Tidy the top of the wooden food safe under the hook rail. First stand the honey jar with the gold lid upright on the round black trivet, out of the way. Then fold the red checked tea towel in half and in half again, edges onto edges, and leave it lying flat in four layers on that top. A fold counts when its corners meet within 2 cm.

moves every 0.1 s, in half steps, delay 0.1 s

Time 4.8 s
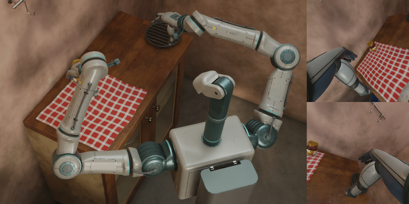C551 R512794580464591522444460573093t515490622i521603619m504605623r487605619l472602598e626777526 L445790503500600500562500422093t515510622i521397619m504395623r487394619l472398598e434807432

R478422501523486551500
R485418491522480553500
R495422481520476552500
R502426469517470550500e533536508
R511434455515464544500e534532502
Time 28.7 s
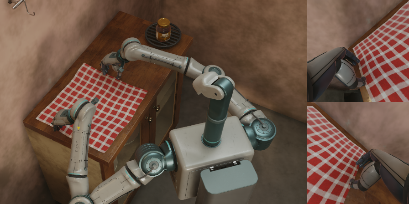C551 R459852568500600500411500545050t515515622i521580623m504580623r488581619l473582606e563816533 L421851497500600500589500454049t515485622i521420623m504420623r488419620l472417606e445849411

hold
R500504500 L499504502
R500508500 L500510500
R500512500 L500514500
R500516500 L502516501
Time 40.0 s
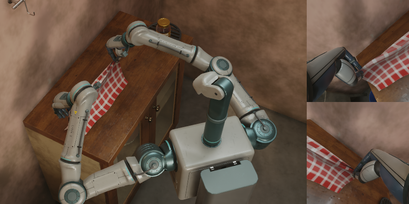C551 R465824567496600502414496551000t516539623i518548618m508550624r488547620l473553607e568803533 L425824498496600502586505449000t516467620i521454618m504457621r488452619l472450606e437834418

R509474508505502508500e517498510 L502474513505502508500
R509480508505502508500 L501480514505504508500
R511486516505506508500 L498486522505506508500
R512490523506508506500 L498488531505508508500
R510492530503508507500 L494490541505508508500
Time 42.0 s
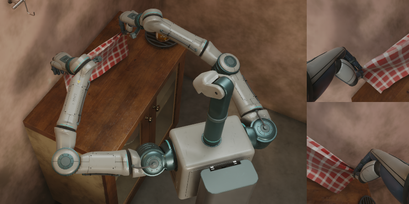C551 R472815601477595523433467566000t516539623i518548618m508550624r488547620l473553607e574804537 L416815545477595523567533433000t517467620i521453618m504457621r488452619l472450606e432812437

R501502526504504505500 L491504534504504505500
R500502523504504505500 L492502533504504505500
R499504521503504502500 L493504526503504502500
R498502515502504501500 L494504522503504502500
R498500511502502501500 L495502513
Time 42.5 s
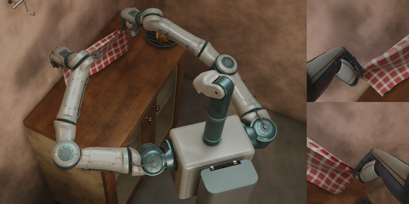C551 R472816607475593527436463568000t516539623i518548618m508550624r488547620l473553607e573805537 L414816553475593526564536432000t517467620i521453618m504457621r488452619l472450606e432810441

R500500504
hold
hold
hold
hold
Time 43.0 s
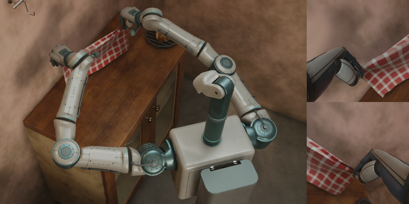C551 R472816609475593528437463568000t516539623i518548618m508550624r488547620l473553607e572805536 L413816554474593527563537432000t517467620i521453618m504457621r488452619l472450606e432809441

hold
hold
hold
hold
hold
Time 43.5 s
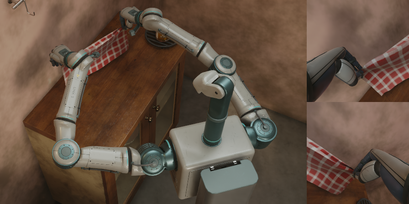C551 R472816609475593528437463568000t516539623i518548618m508550624r488547620l473553607e572805536 L413816554474593527563537432000t517467620i521453618m504457621r488452619l472450606e432809441

hold
hold
hold
hold
hold
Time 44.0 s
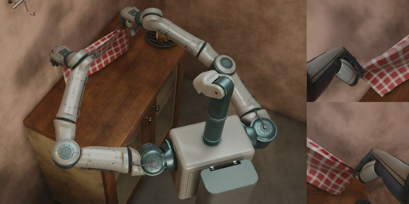C551 R472816609475593528437463568000t516539623i518548618m508550624r488547620l473553607e572805536 L413816554474593527563537432000t517467620i521453618m504457621r488452619l472450606e432809441

hold
R502506497 L504506498
R506510494498500499500 L506510494
R509512493 L507512492498500499500
R509512493 L508512491
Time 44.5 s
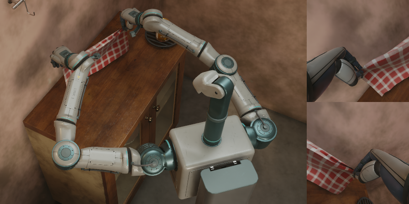C551 R473817608475593527437463568000t516539623i518548618m508550624r488547620l473553607e573805537 L414817554474593527563537432000t517467620i521453618m504457621r488452619l472450606e432810441

R510514492498500499500 L511514490499500497500
R511514490 L509514489
R510514487497500498500 L510514487497500498500
R513514487 L512514488
R514514485498500496500 L514514488497500498500
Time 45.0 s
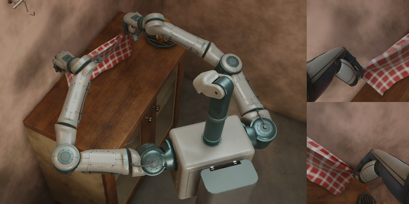C551 R475821605476594525437465569000t516539623i518548618m508550624r488547620l473553607e579806540 L417821551476594525564535431000t517467620i521453618m504457621r488452619l472450606e432812438

R514516485e519510507 L514514485
R514516485497500498500 L515514483498500496500
R515516483497500498500 L515514483498500496500
R516514484497500498500 L515516483497500498500
R517516483496500495500 L516518484495500497500
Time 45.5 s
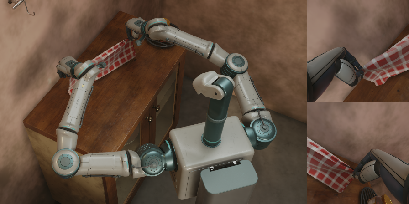C551 R480825601478595524436468570000t516539623i518548618m508550624r488547620l473553607e585808542 L421825546478595524564532431000t517467620i521453618m504457621r488452619l472450606e432816436

R516518481496498495500 L516518484495500497500
R515520483495500497500 L515518483496500495500
R516522484495500497500 L515520483496500495500
R516518484496500495500e517510506 L515520483496500495500
R516518481496500495500 L515522483495500497500
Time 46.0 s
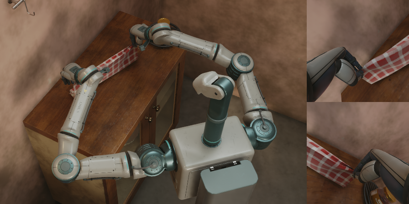C551 R484831596481596520435472571000t516539623i518548618m508550624r488547620l473553607e591809543 L425830542482596520566527430000t517467620i521453618m504457621r488452619l472450606e432819433

R516520481496500495500 L515522483495500497500
R515524483496500495500 L516522481496500495500
R514522485495500497500 L515520483496500495500
R515522483493500496500 L514520485495500497500
R516520484494500494500 L515522486493500496500
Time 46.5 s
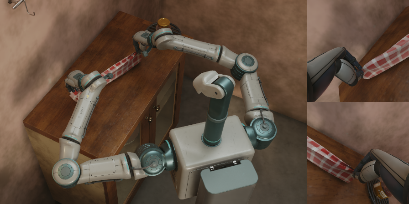C551 R488836591485597516434478572000t516539623i518548618m508550624r488547620l473553607e596810544 L429836537485598516566522429000t517467620i521453618m504457621r488452619l472450606e433822430

R515520486494500494500 L515522483494500494500
R513522487496500495500 L515522483496500495500
R514524485496500495500e511512502 L514522485496500495500
R514522485494500494500 L513522487494500494500
R513522487494500494500 L513522487494500494500
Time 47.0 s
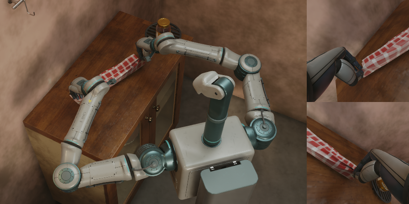C551 R493843586489599512433484573000t516539623i518548618m508550624r488547620l473553607e599812545 L434843532489599512567516428000t517467620i521453618m504457621r488452619l472450606e433825427

R510522487496498495500 L512522488493500496500
R513522487494500494500 L513522487495500497500
R512520488493500496500 L513522487496500495500
R512518488495500497500 L512520488496500495500
R512520488496500495500 L512518488496500495500
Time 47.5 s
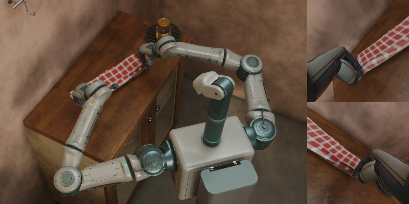C551 R496848583493600506432491573000t516539623i518548618m508550624r488547620l473553607e601813545 L437849528494600507568509427000t517467620i521453618m504457621r488452619l472450606e434827425

R512518488496500495500 L512518488496500495500
R510516487496500495500 L510518487495500497500
R511516490496500495500e506510501 L509516489495500497500
R511516490495500497500 L510514492496500495500
R508514491497500498500 L510514492496500495500
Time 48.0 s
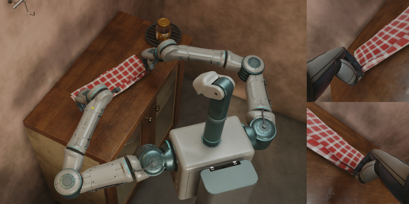C551 R499853580498600503432496573000t516539623i518548618m508550624r488547620l473553607e603814545 L440853525497600503568504427000t517467620i521453618m504457621r488452619l472450606e435829424

R508512491498500496500 L508512491
R507512492498500496500 L508512491497500498500
R506510494497500498500 L507510492497500498500
R505506496 L504506498
hold
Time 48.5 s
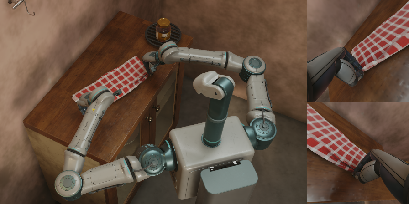C551 R501856577500600500432500573000t516539623i518547618m508550624r488547620l473553607e605815545 L442856523500600500568500427000t517467620i521453618m504457621r488452619l472450606e435830423

L500500500
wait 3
R503500495498500499500t503528485i501491496m497490495r500501500 L505500496499500497500t501483493i499510495m501502498r500499501
R508502491498500496500t501515492i502501500m497500498r499510502l498507501 L508500491496500495500t500491497i500499500m500493501r499491502l498492502
R511502490496500495500t500493499i502515504m498515500r499520501l498513501 L509500489495500497500t499505501i500483504m499478503r499481502l499481502
R511500490494500494500t500478501i502523504m501522501r499522500l500518501 L511500490495500497500t498513502i500473504m499469503r500478500l500476501
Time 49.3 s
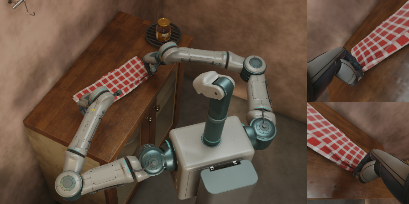C551 R502856576501600499432501573000t515541622i518550619m503550624r487550620l473554607e605814545 L443857522501600499568498427000t517466620i521453618m504455621r487450620l472448607e435830422

R509500489496500495500t500477501i501516502m500522499r501517499l500514500 L511500490496500495500t499516503i500476503m501478501
R507500488495500497500t500486500i501513501m500513499r501509499l501508500 L508500491496500495500t499510502m501488499r501493499l502491499
Rr501505499l501507499 L504500493m501497499r500494499l501496499
Rt500499500 Li500499500r500496499
R500500500
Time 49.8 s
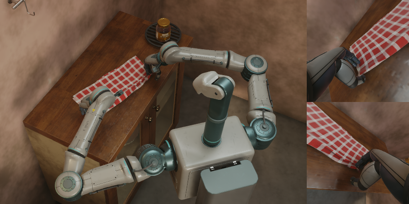C551 R505856573504600495432507573038t515521622i521573623m504575623r488574620l472574608e606813545 L446857519504600495568493427040t515480622i521425623m504425623r488427620l472424607e435830422

Rl500501500
L500498500
R503494499 L503494499
R503490499 L503490499
R501486498e500500500 L502486497
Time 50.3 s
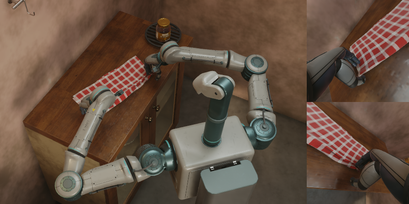C551 R505856573504600495432507573040t515520622i521574623m504575623r488576619l473577607e606813545 L446856519505600495568493427040t515480622i521425623m504425623r487425619l472423607e435830422

R502482497 L502484497
R502482497 L502482497
R504482498 L502482497
R504484498 L502486497
R501488498 L503488499
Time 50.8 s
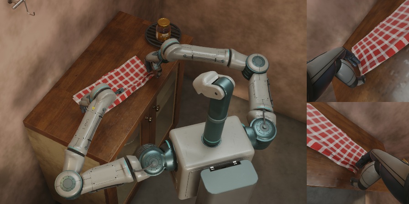C551 R506851573504600495432507573040t515520622i521574623m504575623r488576619l473577607e607811545 L447851518504600495568493427040t515480622i521425623m504425623r487425619l472423607e435829423

R501494498
L500498500
hold
hold
R500502496
R500504488
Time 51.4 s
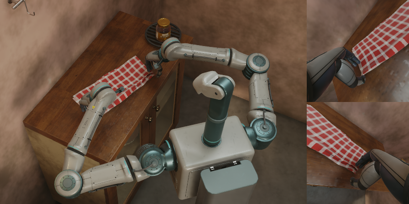C551 R506850572504600495432507573040t515520622i521574623m504575623r488576619l473577607e607810545 L447850518504600495568493427040t515480622i521425623m504425623r487425619l472423607e435829423

R499506486
R502508485
R502510485
R501512487e502510501
R501514491
